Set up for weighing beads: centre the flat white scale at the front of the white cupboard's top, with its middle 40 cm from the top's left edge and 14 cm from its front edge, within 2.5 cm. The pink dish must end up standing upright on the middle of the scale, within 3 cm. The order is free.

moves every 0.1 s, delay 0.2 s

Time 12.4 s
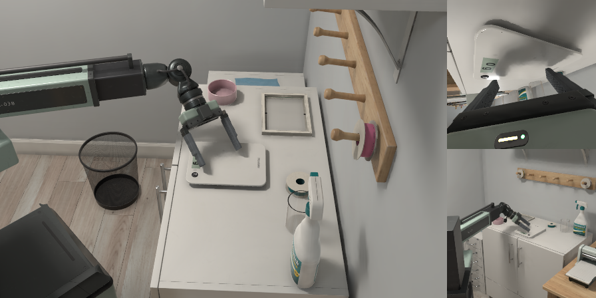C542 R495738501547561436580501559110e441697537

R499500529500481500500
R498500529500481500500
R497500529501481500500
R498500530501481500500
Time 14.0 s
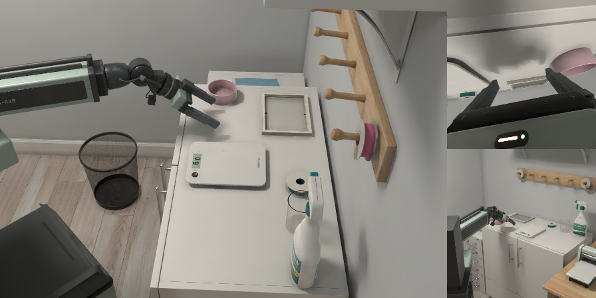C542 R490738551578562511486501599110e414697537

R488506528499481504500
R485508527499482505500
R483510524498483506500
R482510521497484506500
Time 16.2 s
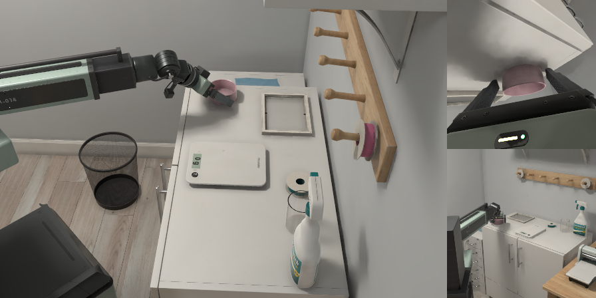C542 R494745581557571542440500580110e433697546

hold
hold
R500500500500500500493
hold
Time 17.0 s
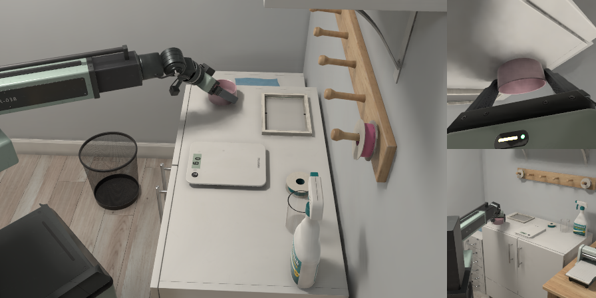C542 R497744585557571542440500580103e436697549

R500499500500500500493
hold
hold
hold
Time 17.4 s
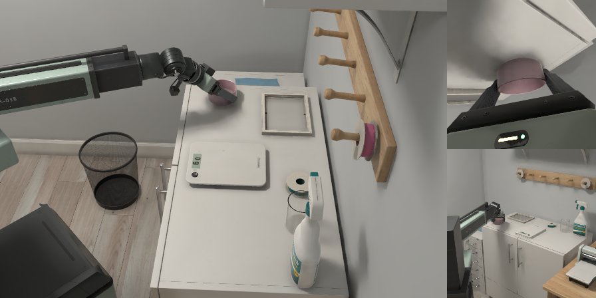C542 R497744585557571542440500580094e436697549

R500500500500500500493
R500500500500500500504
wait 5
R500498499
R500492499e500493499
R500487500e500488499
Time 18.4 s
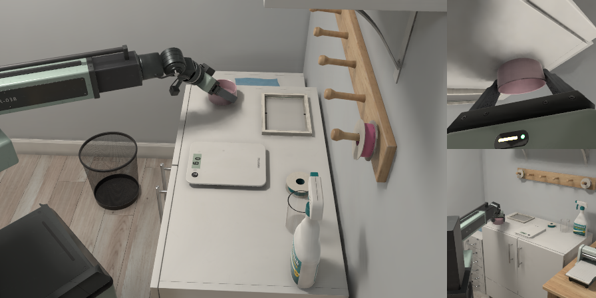C542 R498744585557571542440500580094e436697549

R500487500e500487500
R500493500
hold
hold
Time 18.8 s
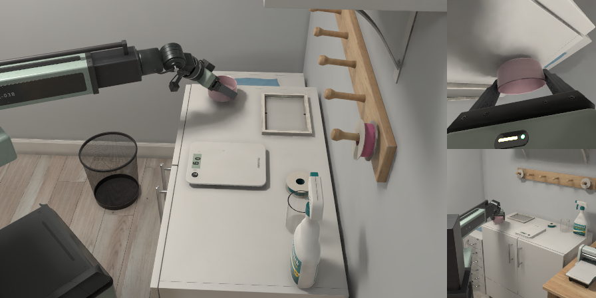C542 R498740585557571542440500580094e436693548

hold
hold
R500496496502500498500
R501491491503501496500
R502486481505502494500
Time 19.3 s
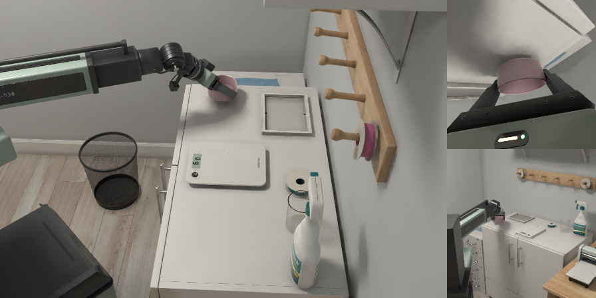C542 R498740584557570542440500580094e436693548

R504483472505503493500
R504486459504504494500
R504491451502504496500
R504497446501505498500
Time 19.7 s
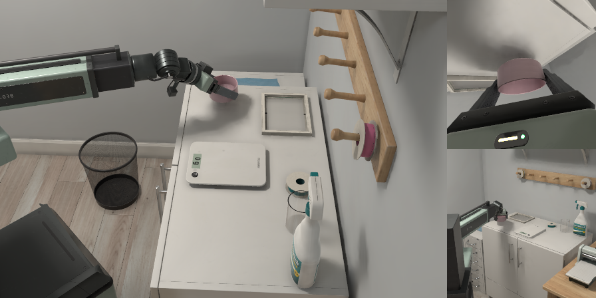C542 R498735577563564545442500582094e432692541

R504500445500505499500
R504501446500505500500
R504501446500505500500
R504501445499505501500
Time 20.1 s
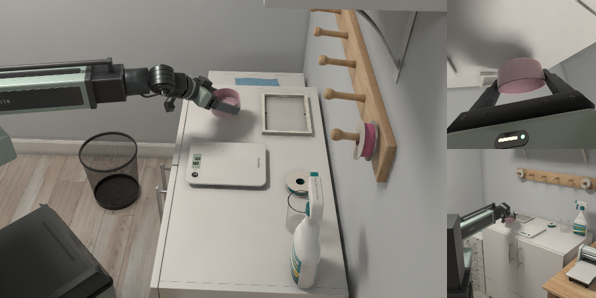C542 R500733553568560541448500585094e430692524

R503501445499506501500
R504501445499506501500
R504501446499505501500
R504501447499505501500
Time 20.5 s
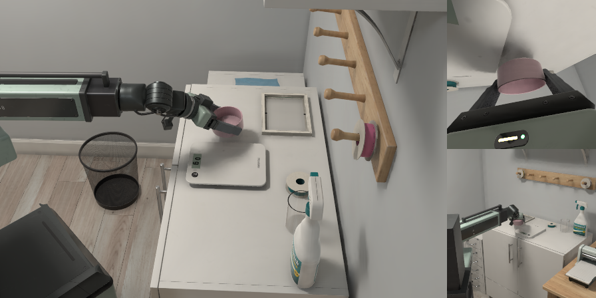C542 R502733530571561536454500589094e429693508

R503501449499505501500
R502505458499504503500
R501509470498503505500
R501511482497502506500
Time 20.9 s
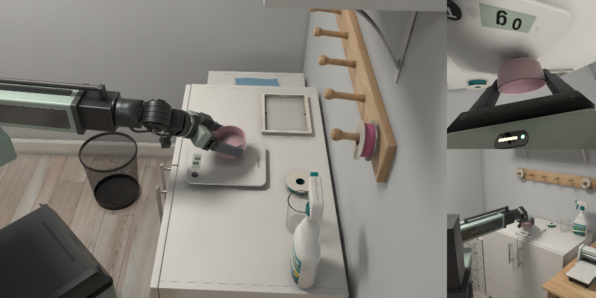C542 R503734508572562531460500592094e430693493

R500510490497502506500
R500509495497501505500
R499508497498500504500
R499505498499500502500
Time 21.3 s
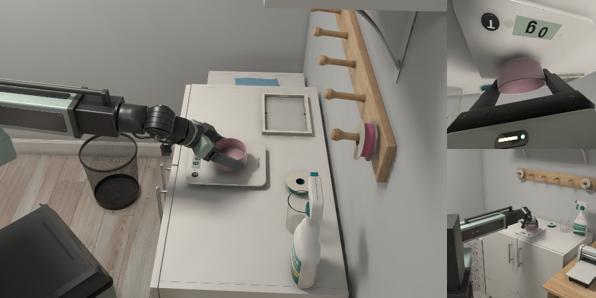C542 R503738501568568527463500593094e433692487

hold
R500500500
hold
R500500500500500500516
hold
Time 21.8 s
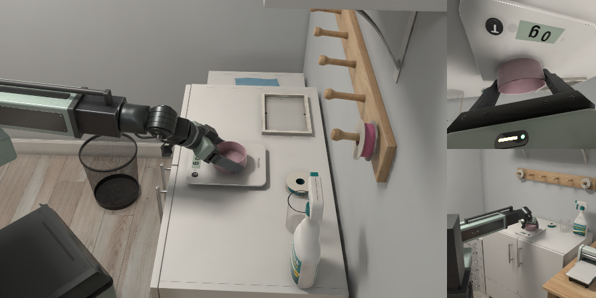C542 R503740501566570526463500593094e434693487

hold
hold
hold
hold
R499500500
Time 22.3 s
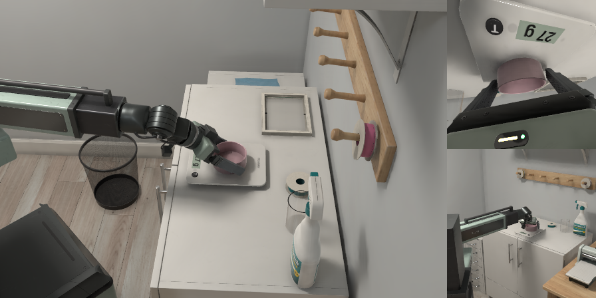C542 R503740501566570526463500593110e434693487

R494498498
R487496495501500498500
R477494491502500497500
R471493488502500496500
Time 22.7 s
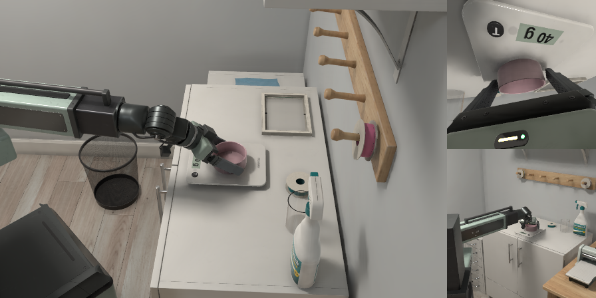C542 R502739500566570526463500593110e433692487

R474493489501500497500
R482495493501500498500
R491497496500500499500
hold
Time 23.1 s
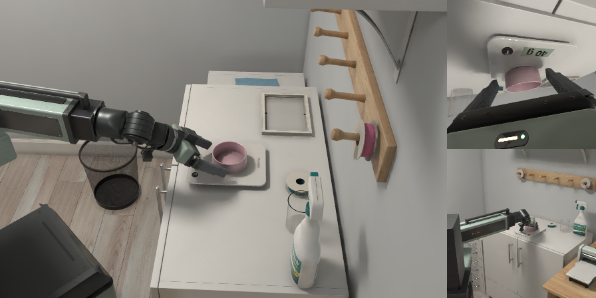C542 R491737496570566528463500593110e421693483

R500500500
hold
R500499500
R500496500
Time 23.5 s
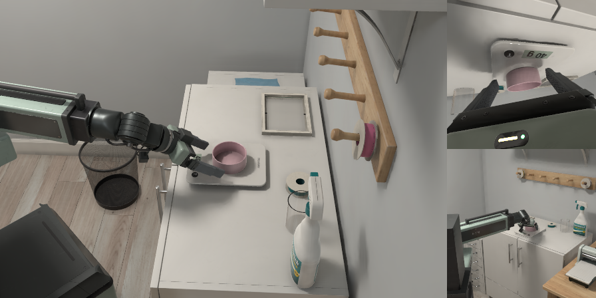C542 R490736495570565528463500593110e418693482

R500489500e500490500
R500482500e500482500
R500475500e499478499
R500470500e497477499
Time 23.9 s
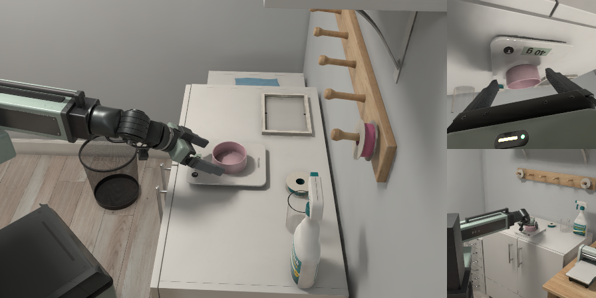C542 R490734495570565528463500593110e418691482

R500471500e497477499
R500472500e498477499
R500474500e499477499
R500473500e499477499
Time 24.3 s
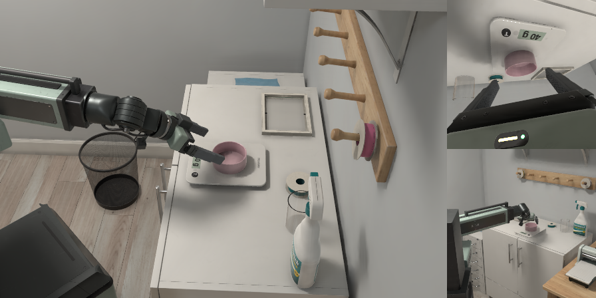C542 R490723495571564528463500593110e418681482

R500473500e499477499
R500474500e499477500
R500476500e501477500
R500481500e503478501
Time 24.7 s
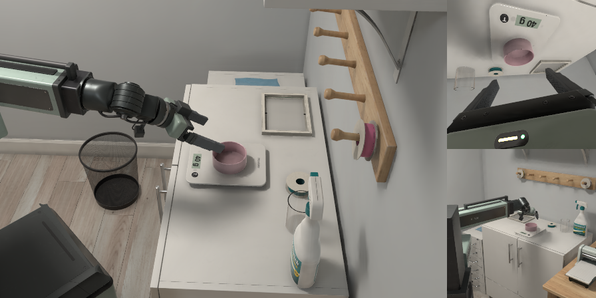C542 R490712495571564528463500593110e417671482

R500489500e502487500
hold
hold
hold
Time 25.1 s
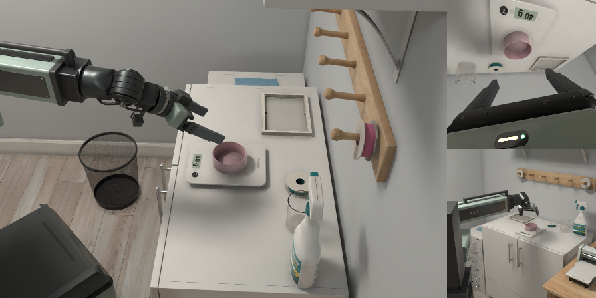C542 R490706495570566528463500593110e418662482

hold
hold
hold
hold
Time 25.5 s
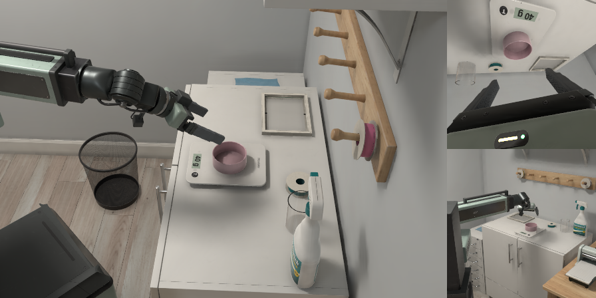C542 R490706495570565528463500593110e418662482

hold
hold
hold
hold
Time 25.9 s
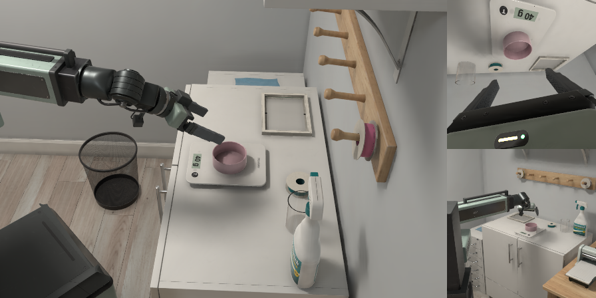C542 R490706495570565528463500593110e418662482

done
